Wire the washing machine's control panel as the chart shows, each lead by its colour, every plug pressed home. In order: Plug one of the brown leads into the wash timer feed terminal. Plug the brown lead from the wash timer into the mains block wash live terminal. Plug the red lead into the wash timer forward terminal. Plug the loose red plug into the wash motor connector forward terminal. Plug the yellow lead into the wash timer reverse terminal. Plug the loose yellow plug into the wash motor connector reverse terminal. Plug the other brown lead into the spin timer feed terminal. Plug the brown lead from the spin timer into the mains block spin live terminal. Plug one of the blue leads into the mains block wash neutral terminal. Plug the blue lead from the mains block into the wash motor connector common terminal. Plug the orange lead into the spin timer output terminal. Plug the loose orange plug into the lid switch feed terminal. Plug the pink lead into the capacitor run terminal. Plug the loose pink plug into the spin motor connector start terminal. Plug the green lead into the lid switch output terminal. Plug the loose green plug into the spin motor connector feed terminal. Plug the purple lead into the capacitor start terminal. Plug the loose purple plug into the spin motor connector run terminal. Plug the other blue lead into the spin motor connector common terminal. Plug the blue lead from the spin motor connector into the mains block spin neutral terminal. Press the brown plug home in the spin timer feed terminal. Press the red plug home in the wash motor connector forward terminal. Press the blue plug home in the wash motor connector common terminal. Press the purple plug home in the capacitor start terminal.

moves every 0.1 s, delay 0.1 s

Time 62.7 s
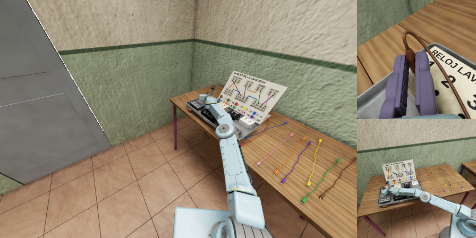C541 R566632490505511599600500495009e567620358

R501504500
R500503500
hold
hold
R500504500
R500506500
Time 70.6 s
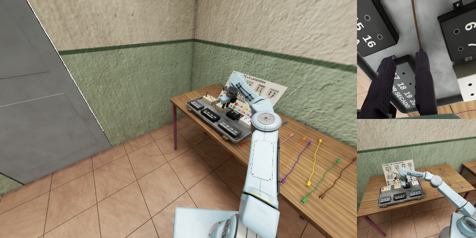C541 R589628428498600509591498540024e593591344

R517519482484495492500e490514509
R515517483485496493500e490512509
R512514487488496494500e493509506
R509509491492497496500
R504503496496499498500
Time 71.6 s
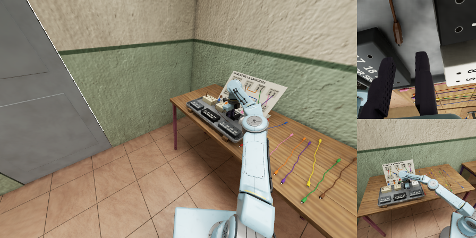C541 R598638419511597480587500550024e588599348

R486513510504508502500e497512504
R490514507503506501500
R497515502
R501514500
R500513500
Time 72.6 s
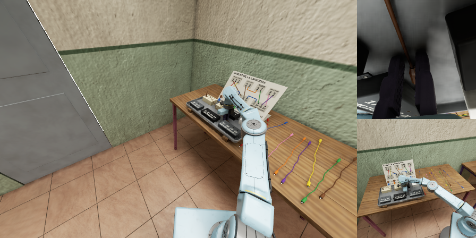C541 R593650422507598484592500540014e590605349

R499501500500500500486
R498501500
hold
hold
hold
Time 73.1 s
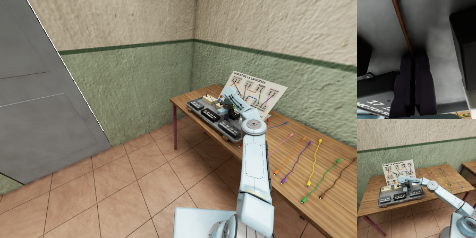C541 R592650422507598484592500540002e590605349

hold
hold
R499501502501499501500
R498501504502498501500
R496501506502496501500
R494502508503496501500
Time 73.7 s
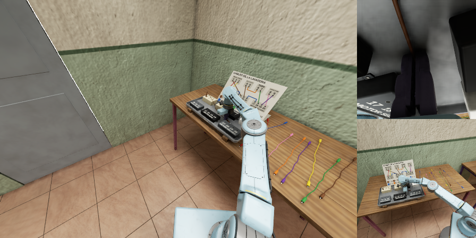C541 R592650423506599486591500542001e591605349

R494502509504496502500
R494502509503495502500
R495502508503496502500
R496502506502498501500
hold
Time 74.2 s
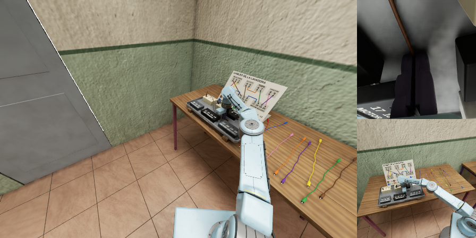C541 R589650427504600491587500549001e589606350

R499502502501499500500
hold
hold
hold
R500502501500500500516
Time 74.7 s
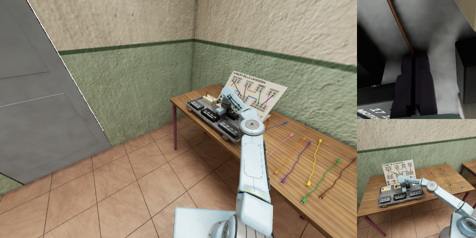C541 R589650428504600493587500550002e589606350

hold
hold
hold
hold
hold
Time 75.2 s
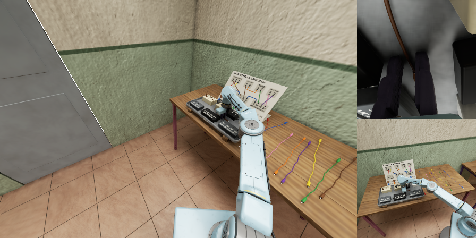C541 R589650428504600493587500550016e588606350

hold
R501502501
R503502502499500500500
R503502501
hold
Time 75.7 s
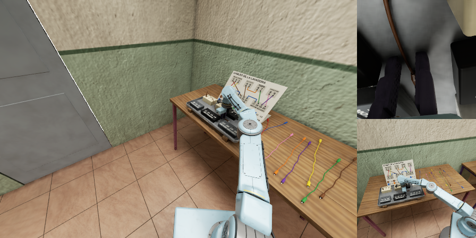C541 R590650428504600492587500550018e587607351

hold
hold
hold
hold
hold
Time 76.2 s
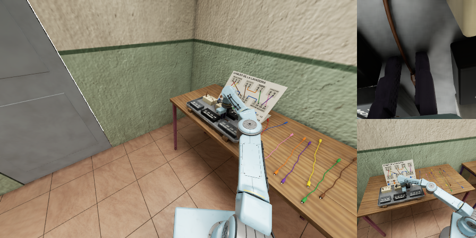C541 R590650428504600492587500550018e587607351

R503501498497500498497
R504501494494500496500
R505500489491499494500
R506500486489499494500
R505500488491499495500
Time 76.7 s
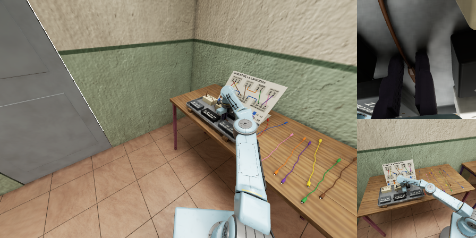C541 R591650425510598483586500551015e583607353

R504500490495499497500
R505501490
R505501492
R504501494
R504501495
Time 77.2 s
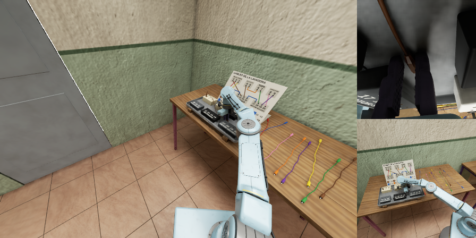C541 R594650420514596477586500551015e586606351

hold
hold
hold
R498501500
R497500501499500500485
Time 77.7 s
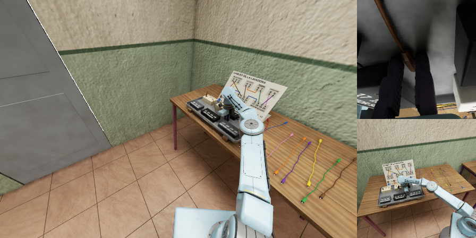C541 R594650420514596477586500551015e589605350

hold
hold
hold
hold
hold
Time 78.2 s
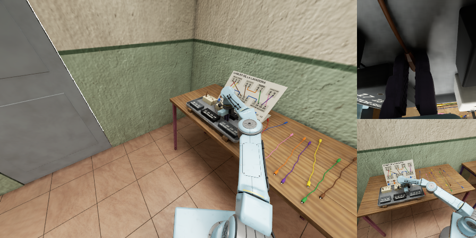C541 R594650420514596476586500551009e587606351

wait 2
R500495500
R500490500
R500484501
R500480502501501500500
R497482503505504501500
R495486503509507502500
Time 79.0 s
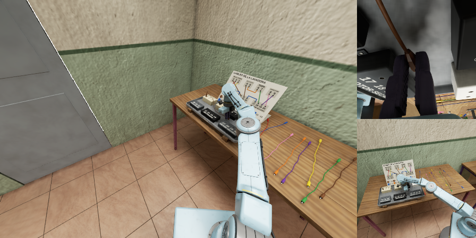C541 R594643420514596476586500551009e584603351

R494489505511509504500
R492490506513511505500e525490486
R492491507514511505500
R494491507514511505500
R493490507514511505500
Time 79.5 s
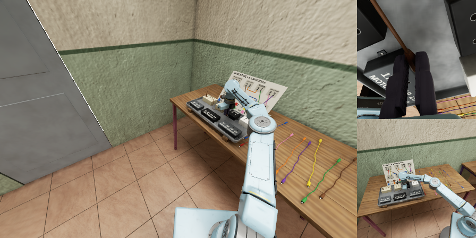C541 R590637423505600495594497535009e595596345

R494490507514511505500
R494490507514511505500
R493491507514511504500
R492493507515511502500
R491496508515510500500e514495488
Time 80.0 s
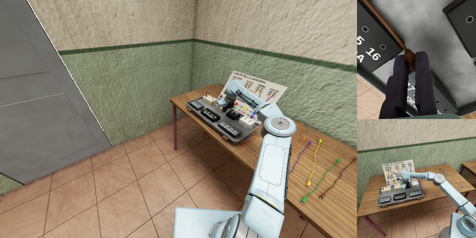C541 R586632427498598521599499514009e605591337

R491498508516509499500
R490498508516509499500
R490498508516509498500
R490499509516509497500
R490499508516509498500
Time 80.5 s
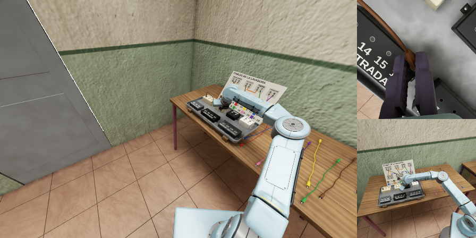C541 R581631431506587548600496494009e610587332

R490498507516509498500e498493498
R491498507516509498500e496495500
R491498508516510498500e493495502
R490497507516510497500e490495505
R490498507515509497500
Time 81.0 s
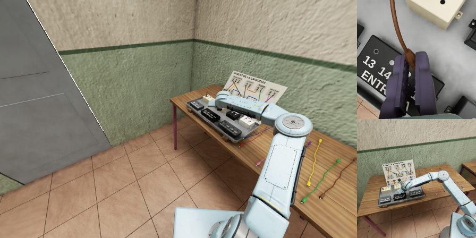C541 R576629436520569570597497475009e608583331

R490500506515509497500
R490502504515510496500
R489504502515510494500
R490506502514510493500
R490507501512509494500e484513516
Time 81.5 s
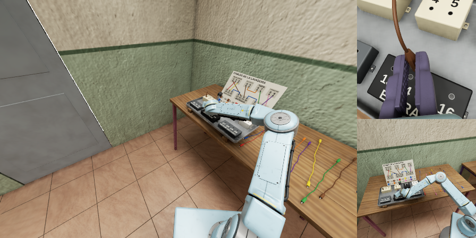C541 R570630438538545581591499458009e600583336

R492507501511508495500
R496508500507505497500
R498509500
R500507500
R500505500
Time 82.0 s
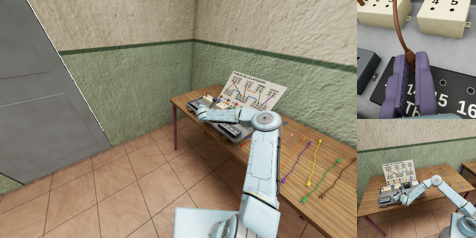C541 R567634439550529582585500448009e594589342

hold
R500501500
hold
hold
R500502500
R500504500
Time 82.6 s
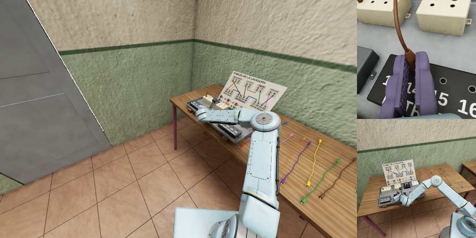C541 R567636439550529582585500448009e594590343

R500505500
R500505499
R500505499
R500504500
R500505500
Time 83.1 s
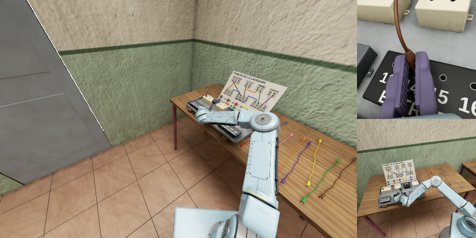C541 R567638439550529582586500448009e594591343

R501505500
hold
hold
R501505500
R501507500
R501509500
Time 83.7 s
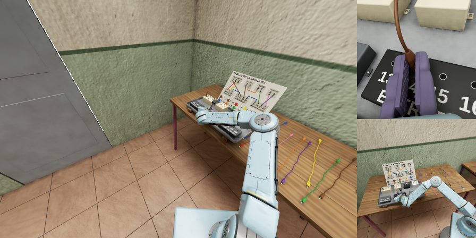C541 R567639439550528582586501448009e594592344

R501510500
R501509500
R501510500
hold
hold
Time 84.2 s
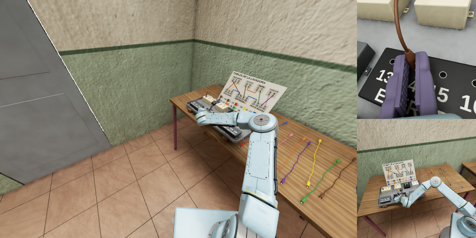C541 R567640439550527582586501448009e594593344

R501508501
R500505501
R500502500
R501500500
hold
hold
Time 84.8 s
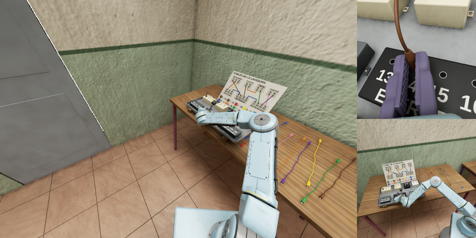C541 R567640439550529582585500448009e594592344

R500499500
R500498500
hold
hold
R500499500500500500514
R500500500500500500507
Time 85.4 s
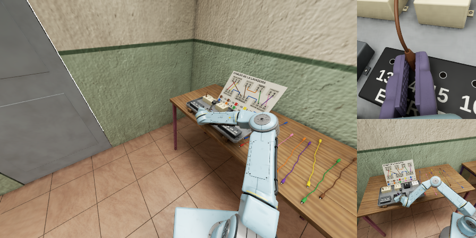C541 R567640438550530582585500448009e594592343

R501500499
R501501499
R500500496
R497499492e503499498
R494494488
